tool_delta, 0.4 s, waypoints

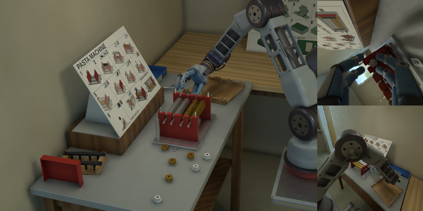R 58 880 1799, -62 27 -74, 52 85 -13, 27, tips 18 -21 147, 18 21 147, -18 22 147, -18 -21 147. Base. Camera 976, -2 46 89, 100 5 0

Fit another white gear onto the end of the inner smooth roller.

R417431504480489454499t500500500i500500500m500501501r500500500 B500500500
